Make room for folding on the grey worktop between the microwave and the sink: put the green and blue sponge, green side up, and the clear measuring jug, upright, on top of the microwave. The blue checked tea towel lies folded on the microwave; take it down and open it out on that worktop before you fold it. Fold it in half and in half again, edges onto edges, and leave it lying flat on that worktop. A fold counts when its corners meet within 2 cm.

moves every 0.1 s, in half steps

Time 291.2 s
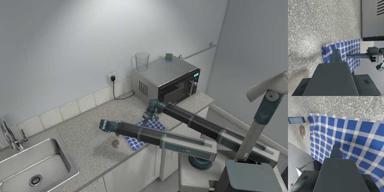C539 R498804509460585466567552552000e544750516 L464795509546571554560431539000e460750468

R498484496494500510500 L509510495487502500500
R489480483492500511500 L512510496487502500500
R480480465491502509500 L513510495487504502500
R467486449 L512506496492502502500
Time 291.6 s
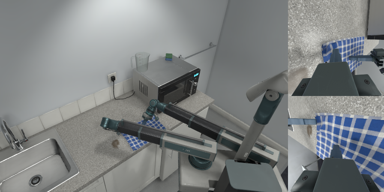C539 R495801506455581462564559549000e545750515 L466798508546576546562435545000e462750472

R460494439499500503500 L508502498496500502500
R457496437 L506502499497500504500
R461498441500500500500 L506502499497500504500
R473502460503500496500 L506502499
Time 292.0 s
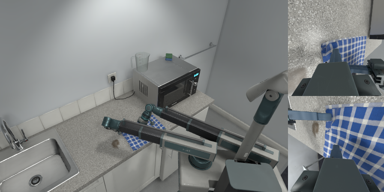C539 R485801492454580462564559549000e537750504 L468799508545578543563438547000e464750473

R486508478505500493500 L504500498497500504500
R495510489507500492500 L504500498
R500508496507500492500 L504500498496500502500
R501506497504500495500 L503502501496500502500
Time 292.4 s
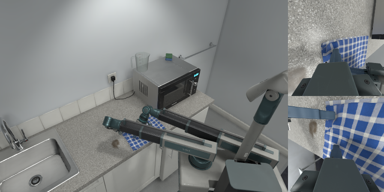C539 R484803490459584466567553551000e532750499 L468800508543580542564440548000e465750473

L503502501497500504500
R502498499502500499500 L502506499495500507500
L501508497493500508500
L502506499495500507500
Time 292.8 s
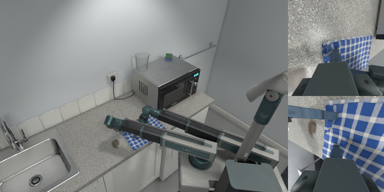C539 R484804490459585467567552552000e532750499 L468803508540583538567445550000e467750475

L500504500496500505500
L496500502
L491498505498500501500
L488498508
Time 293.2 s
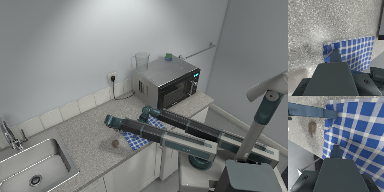C539 R484804490459585467567552552000e532750499 L467803509539584537568447551000e467750476

L485498510
L485498510
L483498511
L483498511501500502500
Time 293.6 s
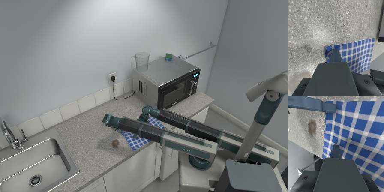C539 R484804490459585467567552552000e532750499 L464803511539585536567447551000e463750479

L483496511
L485496510
L488494508504500498500
L492484506508500494500
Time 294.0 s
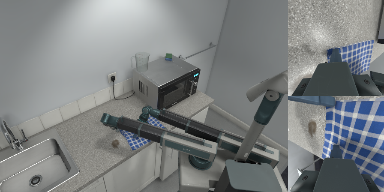C539 R484804490459585467568552552000e532750499 L461802513540583538567445550000e460750480

L494472505514500488500
L495466503520498487500
L495464503521496489500
L496466502521498492500
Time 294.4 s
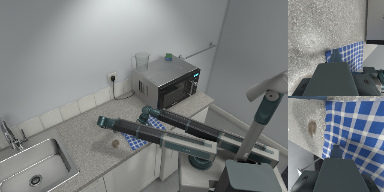C539 R484804490459585467568552552000e532750499 L459797514546575548562434543000e455750475

L496474502518498495500
L499484503
L500492500
hold
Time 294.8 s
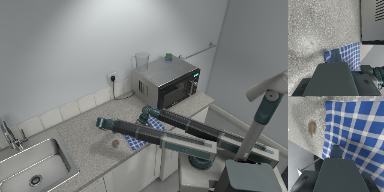C539 R484804490459585467568552552000e532750499 L458794514547570555560430539000e454750472

L502496499
L503496496
R504494498496500502500 L502498486501498502500
R504490498496500505500 L501500470500498504500
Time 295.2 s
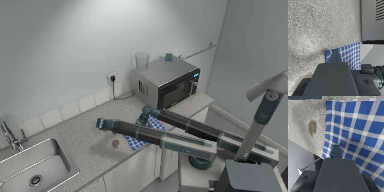C539 R484803490459585466567553551000e532750499 L458794512545570555560430539000e454750471

R506482499493500508500 L504500451501498506500
R508478498490500512500 L509500435502498508500
R514478497492500511500 L516502427500496509500
R520482494493500508500 L524504425500496509500
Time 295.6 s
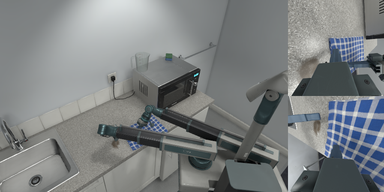C539 R486800489453579461563561548000e537750501 L461796498540572556563434540000e460750459

R526484494495500507500 L534502426501498511500
R528486493496500506500 L542500429503498510500
R529488492496500505500 L546500432503496510500
R529490492 L547502433500496509500
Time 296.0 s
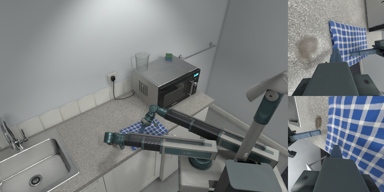C539 R492798488450576458561565546000e544750501 L470797482533574559567438541000e473750444

R526492494497500504500 L547504438498498510500
R521492494 L546504445498498510500
R518492495 L539502458499498507500
R513494498498498501500 L527502470498498505500
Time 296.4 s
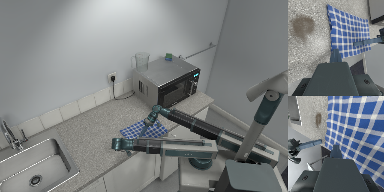C539 R496797487449575458560567545000e550750500 L479798471527576559570443542000e487750434

R506496499 L513500486
hold
hold
hold
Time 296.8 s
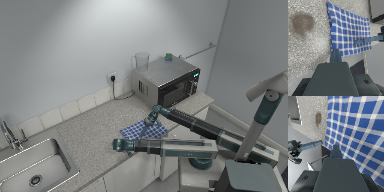C539 R496797487449574457559567545000e550750501 L480798470526577558570443543000e489750432

L506502495498500501500
L509506491495500503500
L508508489493500504500
L508506489493500504500
